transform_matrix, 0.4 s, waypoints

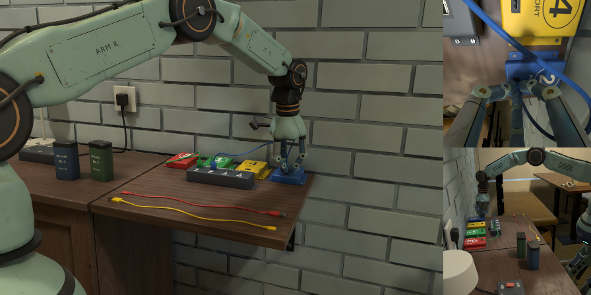R 574 -361 843, 12 -5 -99, 78 -61 12, 2, tips 0 -9 146, 8 6 146, -7 4 145. Base. Camera -418 -411 1159, 94 22 -26, 23 -97 1
matrix: 0.612 0.782 0.116 0.574 0.790 -0.611 -0.049 -0.361 0.033 0.121 -0.992 0.843; gripper: 0.002; thumb: 0.000 -0.009 0.146; index: 0.008 0.006 0.146; middle: -0.007 0.004 0.145
base: 0.000 0.000 0.000

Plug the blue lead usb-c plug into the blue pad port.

matrix: 0.612 0.782 0.116 0.575 0.790 -0.611 -0.049 -0.361 0.033 0.121 -0.992 0.843; gripper: 0.012; thumb: 0.000 -0.014 0.147; index: 0.012 0.007 0.147; middle: -0.012 0.007 0.147
